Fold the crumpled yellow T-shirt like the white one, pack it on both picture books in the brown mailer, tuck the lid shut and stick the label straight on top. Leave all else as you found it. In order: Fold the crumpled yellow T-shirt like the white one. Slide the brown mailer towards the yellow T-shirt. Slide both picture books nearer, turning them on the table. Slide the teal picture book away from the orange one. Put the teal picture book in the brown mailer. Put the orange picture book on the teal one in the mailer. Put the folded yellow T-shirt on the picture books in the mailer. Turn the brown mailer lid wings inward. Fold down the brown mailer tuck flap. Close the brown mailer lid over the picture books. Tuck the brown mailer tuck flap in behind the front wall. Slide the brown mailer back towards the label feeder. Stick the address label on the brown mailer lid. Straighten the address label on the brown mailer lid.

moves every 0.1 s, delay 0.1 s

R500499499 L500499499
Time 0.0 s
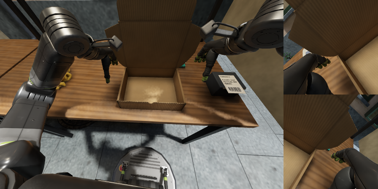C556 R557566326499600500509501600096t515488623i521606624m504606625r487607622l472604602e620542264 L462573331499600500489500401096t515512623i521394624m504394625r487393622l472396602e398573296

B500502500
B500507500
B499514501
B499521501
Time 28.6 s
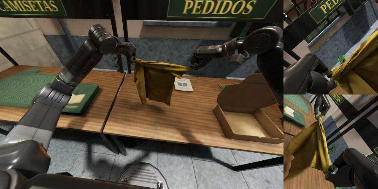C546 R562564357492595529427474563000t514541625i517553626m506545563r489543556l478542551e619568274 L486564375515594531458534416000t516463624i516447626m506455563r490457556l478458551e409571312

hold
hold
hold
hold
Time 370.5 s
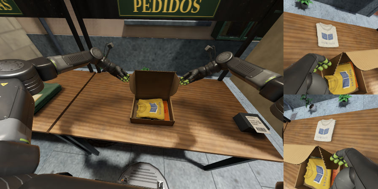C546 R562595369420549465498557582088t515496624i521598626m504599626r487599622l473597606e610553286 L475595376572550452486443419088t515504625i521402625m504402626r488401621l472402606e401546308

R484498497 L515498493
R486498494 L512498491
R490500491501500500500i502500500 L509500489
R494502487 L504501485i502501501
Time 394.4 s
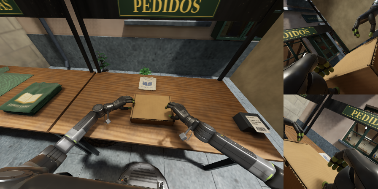C546 R543632337465578551462438569039t515520624i521574626m504574625r488574622l473576610e621600238 L478643358566566535441575469039t515480625i521426626m504426625r488425621l473423609e401619267

R526504514506484504500
R522506515506484503500
R516509517506485503500
R510511518505487503500
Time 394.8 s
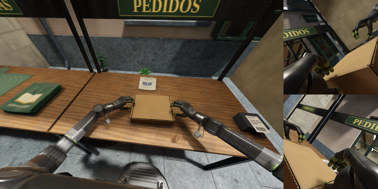C546 R553634342451572549453431555039t515520624i521574626m504574625r488574622l473576610e624594242 L478643358566566535441575469039t515480625i521426626m504426625r488425621l473423609e401619267

R505514517504489502500
R503517516503492501500
R502516512502494501500
R501513509501496501500
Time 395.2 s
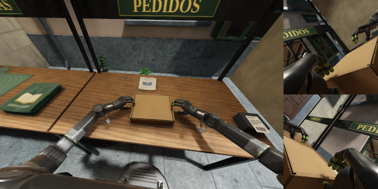C546 R555639348442568545447427543039t515520624i521574626m504574625r488574622l473576610e620596250 L478643358566567535441575469039t515480625i521426626m504426625r488425621l473423609e401619266

R500507505501498500500
hold
hold
hold
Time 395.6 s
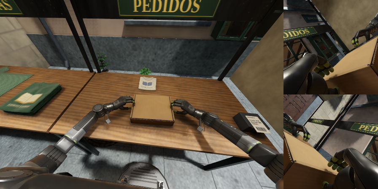C546 R556643351440567543446426540039t515520624i521574626m504574625r488574622l473576610e617599254 L478643358566567534441575469039t515480625i521426626m504426625r488425621l473423609e401619266

R500499501 L500499501
R500499503 L501499502
R499500506 L502499504
R498500507 L503499505
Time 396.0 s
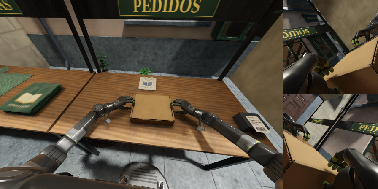C546 R556643352440567543446426540039t515520624i521574626m504574625r488574622l473576610e617599255 L479643359566567534441575469039t515480625i521426626m504426625r488425621l473423609e401619267

R497500507 L503499505
R497500506 L504499504
R495500505 L505500504
R494500505 L505500503
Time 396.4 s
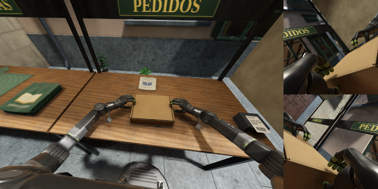C546 R555643354440567543446426540039t515520624i521574626m504574625r488574622l473576610e615599257 L480643360566566534441575469039t515480625i521426626m504426625r488425621l473423609e403619269

R494500504 L505500502
R494500502 L505500501
R495500500 L505500501
R495500500 L504500500t500500499
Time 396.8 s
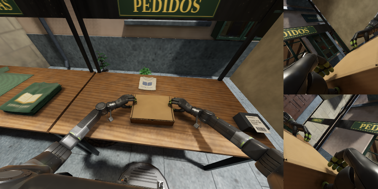C546 R553644356440567544446426540040t515519624i521574626m504574625r488574622l473576610e614600259 L482643362566567535441575469040t515481625i521426626m504426625r488425621l473423609e404620270

Rt501501501 L503501500
L503501500500500500500t501498499
Rt502502501
Rt502503500 Lt502497500
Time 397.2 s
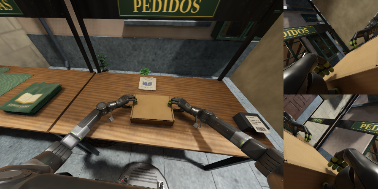C546 R553643356440567544446426540041t514518625i521574626m504574625r488574622l473576610e614600259 L482643362566567535441574469041t514483624i521426626m504426625r488425621l473423609e405620271

hold
Rt503503500 Lt502496500
Rt503503500 Lt503496501 B500499500
Rt503504500 B499497500
Lt503495501 B498495500
Rt503504500 B498494500
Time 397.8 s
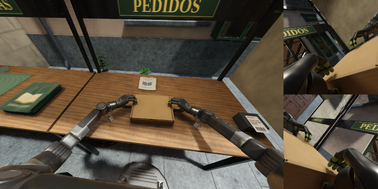C546 R553644356440567543446426540040t514519625i521574626m504574625r488574622l473576610e614600259 L482643362566567535441574469041t514482625i521426626m504426625r488425621l473423609e405620271

Lt504495500 B498492499
Rt504503500 Lt505495500 B498491499
Lt506495500 B498490500
Lt507495499 B498490500
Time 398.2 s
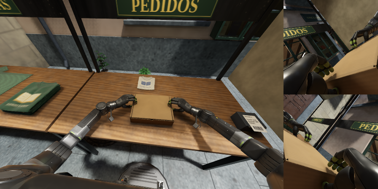C546 R553644356440567544446426540039t514520625i521574626m504574625r488574622l473576610e614600259 L482643362565567535440574469040t512481625i521426626m504426625r488425621l473423609e404620271

B497490500
Lt508495499 B497490500
B497490500
Rt505503500 Lt508495500 B497490500
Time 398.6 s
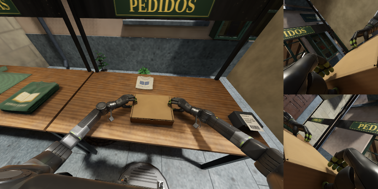C546 R553644356440567544446426540039t514520625i521574626m504574625r488574622l473576610e614600259 L482644362565567535440574469040t513481624i521426626m504426625r488425621l473423609e404620271

B497491500
Lt508495500 B498492500
Rt505503499 B498493499
Lt508494500 B499494500
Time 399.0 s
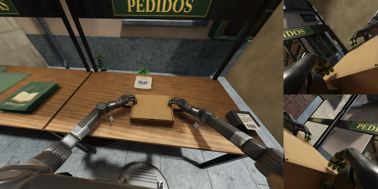C546 R553644356440567544446426540039t515519625i521574626m504574625r488574622l473576610e613600259 L482643362565567535440574469040t514482624i521426626m504426625r488425621l473423609e404620271

B499496500
B499497500
Lt507493499
hold
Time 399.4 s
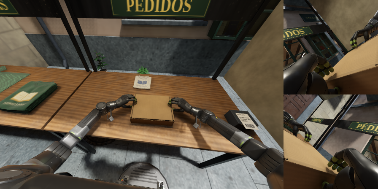C546 R553644356440567544446426540040t515519624i521574626m504574625r488574622l473576610e614600259 L482644362565567535440574469040t515481625i521426626m504426625r488425621l473423609e404619271

B500498500
B499496500
B499494500
Rt504504501 B498493500
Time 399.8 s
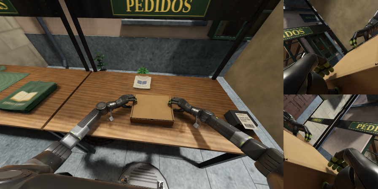C546 R553644356440568544446426540040t515519624i521574626m504574625r488574622l473576610e614600259 L482644362565567535440574469040t515481624i521426626m504426625r488425621l473423609e405619270

B498492500
B497491500
B497490500
Lt506493500 B497490500
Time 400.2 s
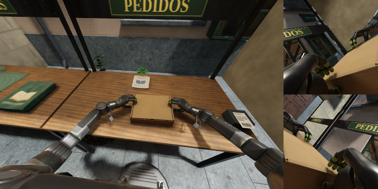C546 R553644356440567544446426540039t515519625i521574626m504574625r488574622l473576610e614600259 L482644362565567535440574469040t515481624i521426626m504426625r488425621l473423609e404620271

B498490500
Rt505504499 B498490500
Lt506492499 B497490500
B497491499
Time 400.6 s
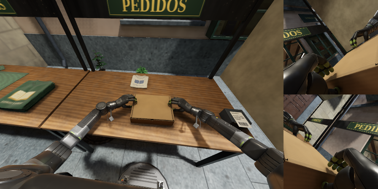C546 R553644356440567544446426540039t515519625i521574626m504574625r488574622l473576610e614600259 L482644362565567535440574469040t515481625i521426626m504426625r488425621l473423609e404620271

B498492499
B498493500
B498494500
B499496500
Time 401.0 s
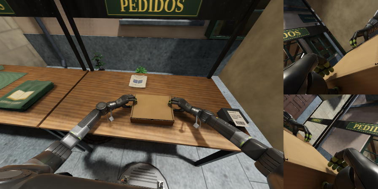C546 R553644356440567544446426540039t515519624i521574626m504574625r488574622l473576610e614600259 L482644362565567535440574469039t515480624i521426626m504426625r488425621l473423609e404620271

B500497500
hold
hold
B499498500
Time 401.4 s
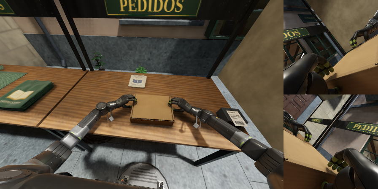C546 R553644356440567544446426540040t515519624i521574626m504574625r488574622l473576610e614600259 L482644362565567535440574469039t515481624i521426626m504426625r488425621l473423609e404620271

B499496500
B498494500
B498493500
Rt504505500 Lt506493499 B498491500
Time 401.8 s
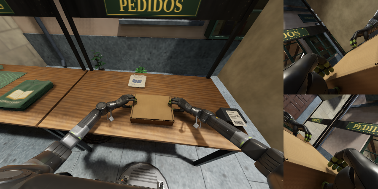C546 R553644356441568544446426540039t515519624i521574626m504574625r488574622l473576610e614600259 L482644362565567535440574469039t515480624i521426626m504426625r488425621l473423609e404619271

B498490499
B497490499
B497490500
B497490500
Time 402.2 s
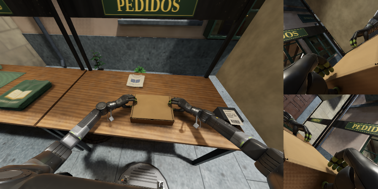C546 R553644356440568544446426540039t515520624i521574626m504574625r488574622l473576610e614600259 L482644362565567535440574469039t515481624i521426626m504426625r488425621l473423609e404620271

B497490500
B497490500
B498491500
B498492500
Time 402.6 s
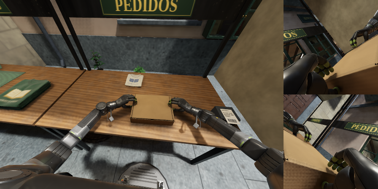C546 R553644356440568544446426540039t515520624i521574626m504574625r488574622l473576610e614600259 L482644362565567535440574469039t515481624i521426626m504426625r488425621l473423609e404620271

B498493500
B499495500
B499497500
B499498500
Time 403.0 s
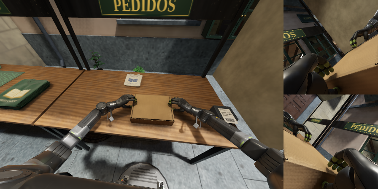C546 R553644356440567544446426540039t515520625i521574626m504574625r488574622l473576610e614600259 L482644362565567535440574469040t515481624i521426626m504426625r488425621l473423609e404620271

hold
B500498500
Lt506492500 B500497500
B499495500
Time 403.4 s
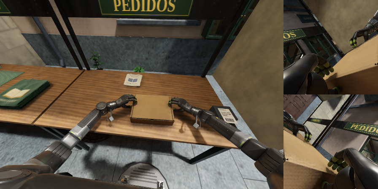C546 R553644356441568544446426540039t515520625i521574626m504574625r488574622l473576610e614600259 L482644362565567535440574469039t515481624i521426626m504426625r488425621l473423609e405620271

B498494499
B498493499
B498492500
Rt505504499 B498490500
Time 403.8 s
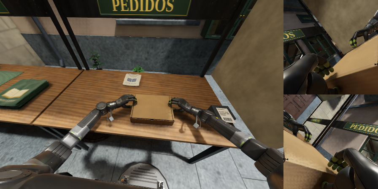C546 R553644356440567544446426540039t515520625i521574626m504574625r488574622l473576610e614600259 L482644362565567535440574469039t515480625i521426626m504426625r488425621l473423609e404620271

L504499498 B497490500
Lt507493499 B497490500
B497490500
B497489500
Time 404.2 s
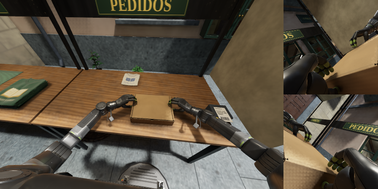C546 R553644356440567544446426540040t515519624i521574626m504574625r488574622l473576610e613600259 L482644362565567535440574469039t515480625i521426626m504426625r488425621l473423609e404620271

Lt506493498 B497490500
Rt505505500 B498491500
B498493500
B499494500
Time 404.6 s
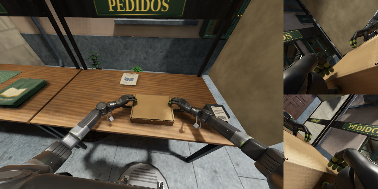C546 R553644356440567544446426540040t515519624i521574626m504574625r488574622l473576610e613600259 L482644362565567535440574469040t515481624i521426626m504426625r488425621l473423609e404620271

B499495500
B499496500
hold
Lt506492500
